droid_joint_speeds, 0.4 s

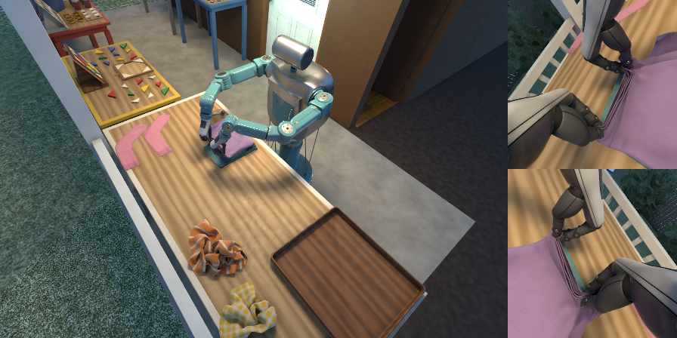R joints 94 14 -73 61 69 -80 20, 642 -78 899, -26 -11 -96, 87 41 -28, 0, tips 16 37 126, 21 52 126, 5 51 127. L joints 94 12 -72 60 68 -79 20, 643 61 899, -25 11 -96, -87 42 27, 0, tips 16 -37 125, 22 -50 126, 5 -48 126. Torso joints 213. Base. Camera 1139 935 1970, -41 -49 -77, -79 61 4

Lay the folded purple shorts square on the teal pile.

[-0.04, -0.20, -0.02, -0.46, 0.00, 0.07, -0.25, 1.00, 0.000, 0.000, 0.000, 0.000, 0.000, 0.000, 0.000, 0.000, 0.000, -0.04, -0.21, -0.01, -0.49, 0.02, 0.08, -0.26, 1.00, 0.000, 0.000, 0.000, 0.000, 0.000, 0.000, 0.000, 0.000, 0.000, 0.000, 0.000, 0.000, 0.000]
